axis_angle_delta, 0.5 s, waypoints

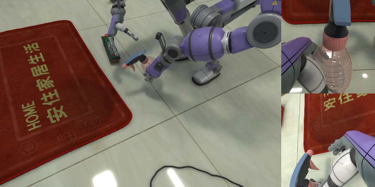R 418 -81 214, -27 83 -48, 80 -8 -59, 95, tips 15 -7 124, 21 104 125, 4 102 125, -13 102 122. L 315 7 117, -42 -58 -70, -77 -19 61, 81, tips 15 -1 124, 21 -96 125, 5 -97 125, -12 -91 122. Base. Camera 760 539 775, -37 -50 -78, -86 50 9

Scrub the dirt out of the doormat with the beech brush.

right position: -0.3 -8.0 -1.4; rotation: -0.88 -0.42 0.22 20.4; gripper: 8.5; thumb: 0.0 0.3 0.0; index: 0.0 -0.6 0.1; middle: 0.0 -0.5 0.0; ring: 0.0 -0.4 0.0
left position: 2.8 5.2 3.3; rotation: -0.87 -0.15 0.47 8.0; gripper: 6.6; thumb: 0.2 -4.5 -0.7; index: -0.1 2.9 0.0; middle: 0.0 1.5 -0.1; ring: 0.1 0.4 0.0
